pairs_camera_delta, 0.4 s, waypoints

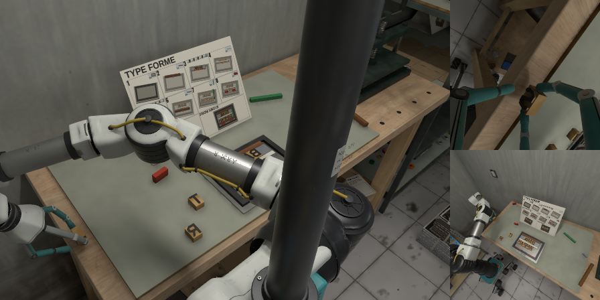R -379 225 947, 31 42 85, 64 -75 14, 42, tips 0 -27 200, 24 13 200, -24 13 200. Base. Camera 854, 5 -74 -67

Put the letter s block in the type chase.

position x=+12 y=-29 z=-14 rotation rx=-6.3 ry=-4.6 rz=+4.5 grip=-15 thumb thumb_x=+0 thumb_y=-1 thumb_z=+0 index index_x=-11 index_y=-2 index_z=-2 middle middle_x=+11 middle_y=-2 middle_z=-3 | base forward=+0 left=+0 turn_left=+0.0
